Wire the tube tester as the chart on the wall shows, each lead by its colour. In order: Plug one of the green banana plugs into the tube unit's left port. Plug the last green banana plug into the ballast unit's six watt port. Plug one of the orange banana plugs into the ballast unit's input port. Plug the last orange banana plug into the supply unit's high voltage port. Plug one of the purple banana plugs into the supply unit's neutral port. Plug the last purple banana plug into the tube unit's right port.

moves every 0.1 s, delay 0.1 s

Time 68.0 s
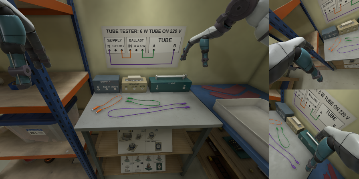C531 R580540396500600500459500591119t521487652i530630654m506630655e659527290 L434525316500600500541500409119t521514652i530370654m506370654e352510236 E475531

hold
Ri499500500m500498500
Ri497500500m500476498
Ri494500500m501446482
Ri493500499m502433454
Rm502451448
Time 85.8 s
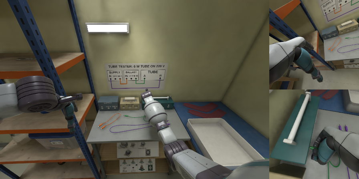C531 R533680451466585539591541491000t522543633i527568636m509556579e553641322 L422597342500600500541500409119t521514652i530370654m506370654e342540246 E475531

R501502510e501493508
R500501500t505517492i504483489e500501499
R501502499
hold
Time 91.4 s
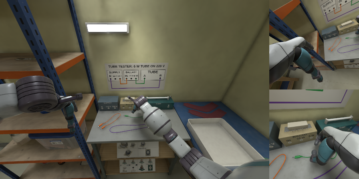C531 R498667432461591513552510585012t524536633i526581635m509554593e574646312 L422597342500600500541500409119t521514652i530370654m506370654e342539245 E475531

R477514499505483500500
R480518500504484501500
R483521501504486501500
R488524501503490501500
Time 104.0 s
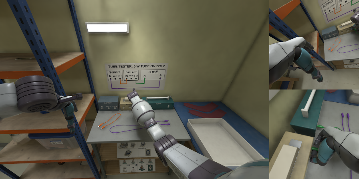C531 R503679452464585539591541495013t523535633i526581635m508555592e541637326 L422597342500600500541500409119t521514652i530370654m506370654e342539245 E475531

R504488492
R507478484
R506473477500494499500
R502474473500488498500
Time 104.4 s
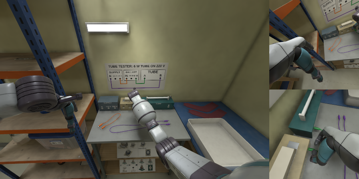C531 R505673447464584539591541496012t524535633i526581635m509554593e543639324 L422597342500600500541500409119t521514652i530370654m506370654e342539245 E475531

R494483474500484497500
R486491477500482497500e518508490
R482496481500482497500e516506493
R481497485501481498500e513504494
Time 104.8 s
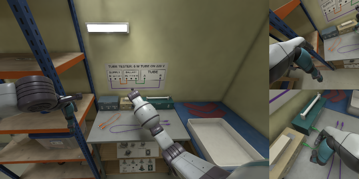C531 R501666436460586531591536518012t524535633i526581635m509554593e551644318 L422597342500600500541500409119t521514652i530370654m506370654e342539245 E475531

R482499487501481498500e512503495
R483497489501481498500e512501498
R483498490501481498500e511500499
R481498491502482498500e510500499
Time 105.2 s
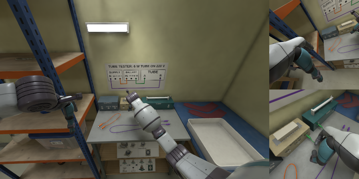C531 R493665430456588520584532544012t524535633i526581635m509554593e557645317 L422597342500600500541500409119t521514652i530370654m506370654e342539245 E475531

R482499491502482498500
R482501490502481498500
R483499491502481499500
R483499491502482499500
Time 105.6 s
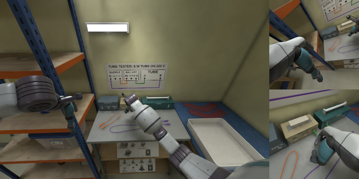C531 R485665425455589510569527567012t524535633i526581635m509554593e561645316 L422597342500600500541500409119t521514652i530370654m506370654e342539245 E475531

R483499492503482499500
R483501493503482500500
R483501494503482500500
R483502494503482500500
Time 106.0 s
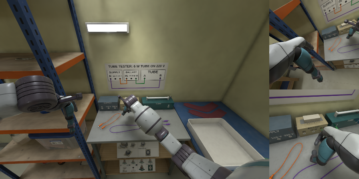C531 R477665421456590502549523584012t524535633i526581635m509554593e564644316 L422597342500600500541500409119t521514652i530370654m506370654e342539245 E475531

R484501495503482500500e510494505
R484501495503482500500
R484500495503482500500
R483501494502482500500
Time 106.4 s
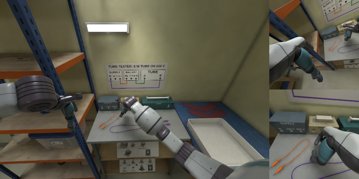C531 R470666419458590494525518595012t524535633i526581635m509554593e568642318 L422597342500600500541500409119t521514652i530370654m506370654e342539245 E475531

R482500494503482501500
R482500494503481501500
R483501493503481501500
R483501494503482502500
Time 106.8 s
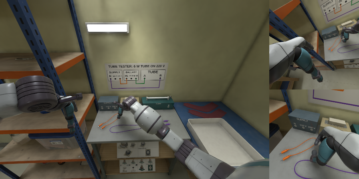C531 R462667415461591486497514599012t524535633i526581635m509554593e569640320 L422597342500600500541500409119t521514652i530370654m506370654e342539245 E475531

R482502494502482502500
R481501494502482502500
R480501494503482502500
R480504493503482502500
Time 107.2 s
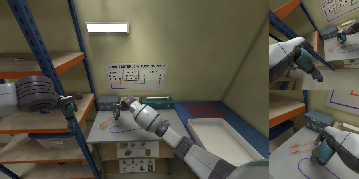C531 R454667412464591479470509595012t524535633i526581635m509554593e568638323 L422597342500600500541500409119t521514652i530370654m506370654e342539245 E475531

R479506493502482503500
R478505494502483503500
R477508493502483503500
R477511491502483503500
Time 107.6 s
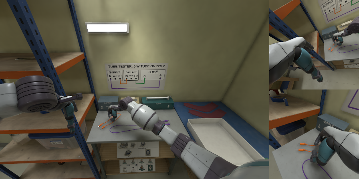C531 R445670408468591474445505584012t524535633i526581635m509554593e564636327 L422597342500600500541500409119t521514652i530370654m506370654e342539245 E475531

R478515491502484502500
R481518493501486502500
R486520496501490502500
R492521498501494501500
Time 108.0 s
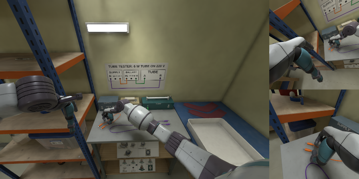C531 R436677405472591469427501569012t524535633i526581635m509554593e557634329 L422597342500600500541500409119t521514652i530370654m506370654e342539245 E475531

R497514498500497501500
hold
hold
hold
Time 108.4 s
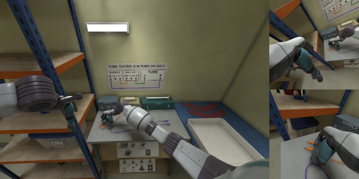C531 R434681404472591468425500566012t524535633i526581635m509554593e553635328 L422597342500600500541500409119t521514652i530370654m506370654e342539245 E475531

R496506494
R492510489
R493511490500499499500
R496507495
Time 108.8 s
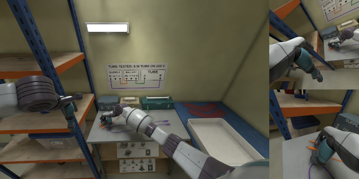C531 R433684401472591468425500566012t524535633i526581635m509554593e553636327 L422597342500600500541500409119t521514652i530370654m506370654e342539245 E475531

R499505498500500500500
R501505498
R503502497
R506502495
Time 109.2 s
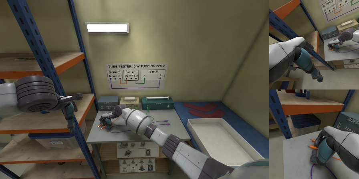C531 R432686400473591468424500565012t524535633i526581635m509554593e552637326 L422597342500600500541500409119t521514652i530370654m506370654e342539245 E475531

R508502494e512502498
R507502494
R505503497
R502504498
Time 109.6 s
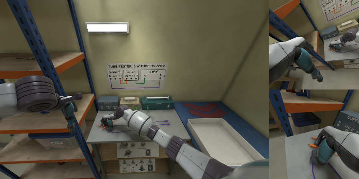C531 R435687397473591468424500565012t524535633i526581635m509554593e557638325 L422597342500600500541500409119t521514652i530370654m506370654e342539245 E475531

R501504499
R500504499
Ri500498500
Rt500504500i500495500
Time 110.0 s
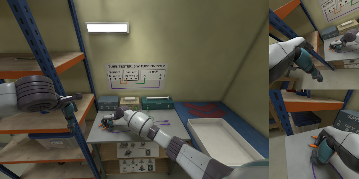C531 R436688398473591468424500565012t524536633i526581635m509554593e557639325 L422597342500600500541500409119t521514652i530370654m506370654e342539245 E475531

hold
Ri501495500
Ri501495500
Rt500502501i501495500
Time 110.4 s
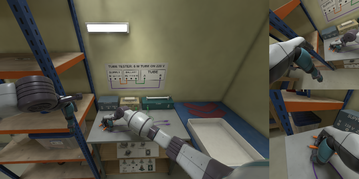C531 R436688397473591468424500565006t524539633i527575635m509554593e557639325 L422597342500600500541500409119t521514652i530370654m506370654e342539245 E475531

Rt500502501i501495500
Rt499503501i500495500
Rt499504500i500495500
Rt499500500i500499500
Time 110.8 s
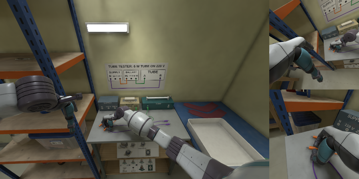C531 R436688397473591468424500565001t525540633i527570636m509554593e557639325 L422597342500600500541500409119t521514652i530370654m506370654e342539245 E475531

Rt500501499i501498498m500500499
Rt500503498i501497497m500499496
Rt500505498i501496497
Rm500500496
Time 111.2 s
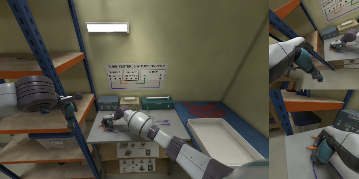C531 R436688397473591468424500565000t525541632i528569635m509554590e557639324 L422597342500600500541500409119t521514652i530370654m506370654e342539245 E475531

Rt500505499i500495498m500500496
Rm500500496
Rm500500496
R500497501t500505499i501495498m500500496
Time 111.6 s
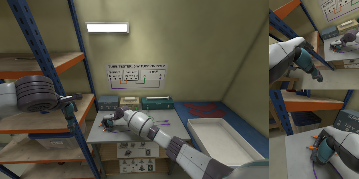C531 R436688397473591468424500565000t525541632i527568635m509554585e557639325 L422597342500600500541500409119t521514652i530370654m506370654e342539245 E475531

R502490501
R504483503500503500500i501496499m500500496
R507482505499509499500t500503499i500498499m500501497
R510485507498513498500t500502499i500498499m500501499
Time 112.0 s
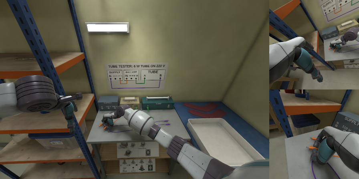C531 R437683398472591469427501568000t525541633i528568636m509554581e559638325 L422597342500600500541500409119t521514652i530370654m506370654e342539245 E475531

R511488509498516498500m500501502
R511491510498518498500t500503499
R511494509498518498500i501496498m500500501
R512494509498518498500t501505498m500500498
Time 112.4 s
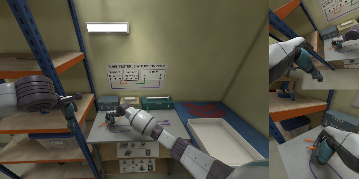C531 R442678402467591473446505584000t524541633i527569636m509555582e562639323 L422597342500600500541500409119t521514652i530370654m506370654e342539245 E475531

R512494508498518498500i501495498
R511496508498518498500t501506498m500501498
R510497508497519498500
R509499507497519498500i501494497m500500499
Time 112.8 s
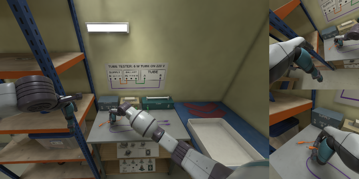C531 R447676407463590480471509595000t525542633i528568636m509556580e563642320 L422597342500600500541500409119t521514652i530370654m506370654e342539245 E475531

R509498507497518498500t500506497m500500499
R510498508497518498500
R509498508497518498500
R508499507497518499500e490503497
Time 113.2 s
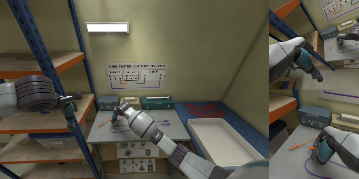C531 R451675410459590486499515599000t524542633i527568636m509556579e560644317 L422597342500600500541500409119t521514652i530370654m506370654e342539245 E475531

R508499507497518499500e490503497
R508499507497518499500e488503496
R508500506497519499500e486504496
R508500507497519500500
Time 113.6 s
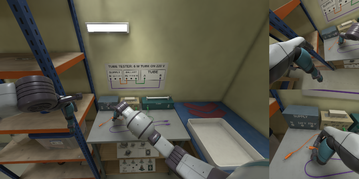C531 R454674414456590493525519595000t524542633i527568636m509556579e556646315 L422597342500600500541500409119t521514652i530370654m506370654e342539245 E475531

R508500507497518500500
R509499508497518500500
R508499508497518500500
R508500508497518500500
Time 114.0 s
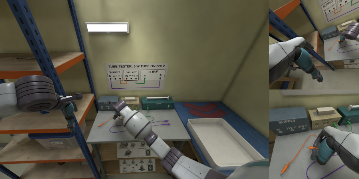C531 R458673418454589502550524583000t524542633i527568636m509556579e550647314 L422597342500600500541500409119t521514652i530370654m506370654e342539245 E475531

R507500509498518500500
R507501509498518501500e485497502
R507501509497519501500e493493509
R507501508497519501500e496491512
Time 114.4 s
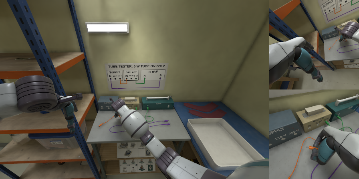C531 R462674422454588511570529565000t524542633i527568636m509556579e543647314 L422597342500600500541500409119t521514652i530370654m506370654e342539245 E475531

R508503508498518502500e494493509
R507502510498518502500e496491511
R508502510498518502500e494491511
R509504510498518502500e494491510
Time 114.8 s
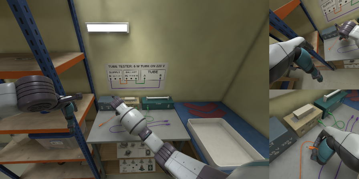C531 R465674426456587521585533542000t524542633i527568636m509556579e541644318 L422597342500600500541500409119t521514652i530370654m506370654e342539245 E475531

R508504511498518502500e495489512
R507504513499518502500e491490511
R507506514499517503500
R505507515499516503500
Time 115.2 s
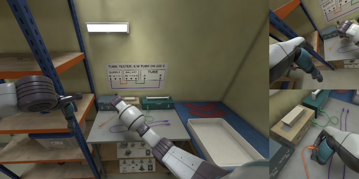C531 R469676432459586531591537517000t524542633i527568636m509556579e539640323 L422597342500600500541500409119t521514652i530370654m506370654e342539245 E475531

R504504516499515502500
R502504516500512501500
R502507517500508500500
R501506513500504500500
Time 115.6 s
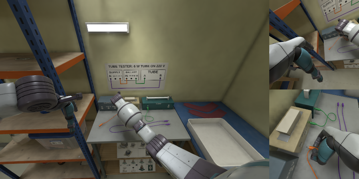C531 R471679439463585538592540498000t524542633i527568636m509556579e531636325 L422597342500600500541500409119t521514652i530370654m506370654e342539245 E475531

R500502506
R500500501t501506498i501496498
Rt501504498i500497499
Rt501503499i500498499m500499502
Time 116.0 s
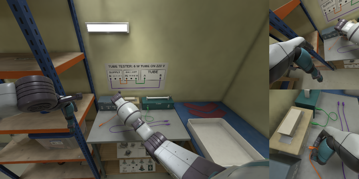C531 R471680442464585538591540496000t524542633i528568636m509556579e529634327 L422597342500600500541500409119t521514652i530370654m506370654e342539245 E475531

R500500501m500499503
R500500503m500499504
R499500504
R499501504
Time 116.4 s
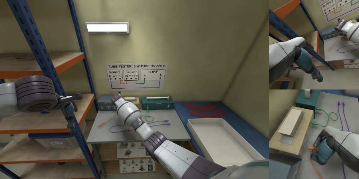C531 R471680443464585538591540496000t525542633i527569636m509555582e528633328 L422597342500600500541500409119t521514652i530370654m506370654e342539245 E475531

R500500503
R500499503500501500500
R500499504500503500500
R499499505499505500500
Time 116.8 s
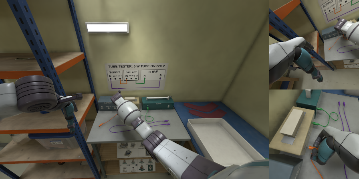C531 R471680444464585539591540495000t525542633i527569636m509555583e527632329 L422597342500600500541500409119t521514652i530370654m506370654e342539245 E475531

R498499504499504500500
Ri501497499m500500501
R500500500500501500500t501504498i501496498m500501500
Rt501503499i501497499
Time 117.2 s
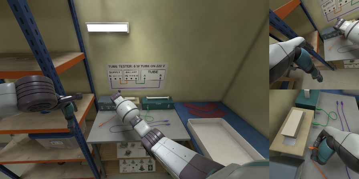C531 R471680445466585539591540491000t524542633i527569636m509555583e525630330 L422597342500600500541500409119t521514652i530370654m506370654e343539245 E475531

R500500501i500497499
Rm500499501
Rt501505498i501495498
Rt501508497i501493496m500500499
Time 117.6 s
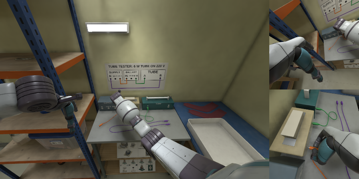C531 R471679445466585540591540490000t524542633i527569636m509555583e524630330 L422597342500600500541500409119t521514652i530370654m506370654e342539245 E475531

R500501502t502509496i502491495m500501497
Rt502511495i502490494
R500500502t502512494i502488493m500500497
Rt502514493i502487492m500500498
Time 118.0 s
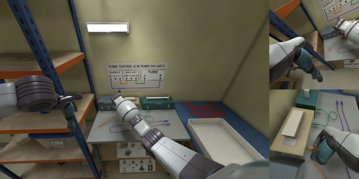C531 R471680446466585540591540491000t525542633i528569636m509556581e524629330 L422597342500600500541500409119t521514652i530370654m506370654e342539245 E475531

Rt502515493i503485491
Rt503517492i504484490
hold
hold
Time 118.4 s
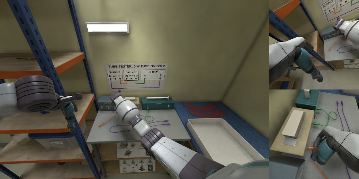C531 R470679446466585540591541491000t524543633i527569637m509555579e524629330 L422597342500600500541500409119t521514652i530370654m506370654e342539245 E475531

R501502502
R501502504
R501502506
R501502507
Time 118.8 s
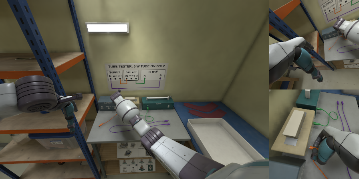C531 R470679447466585540591540491000t524543633i527569637m509555579e524629331 L422597342500600500541500409119t521514652i530370654m506370654e342539245 E475531

R500501508
R500502509
R501502510
R500501510
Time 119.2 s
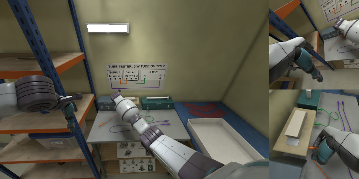C531 R470679449466585540591540491000t523543633i527569637m509555579e523627332 L422597342500600500541500409119t521514652i530370654m506370654e342539246 E475531

R500501509
R500501501t504515493i504483489
hold
hold
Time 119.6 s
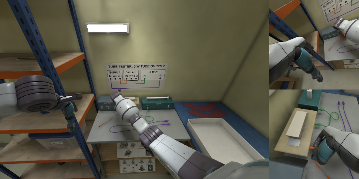C531 R470679449466585540591541491000t523543633i527569637m509555579e522626332 L422597342500600500541500409119t521514652i530370654m506370654e342539245 E475531

hold
hold
hold
R500501499
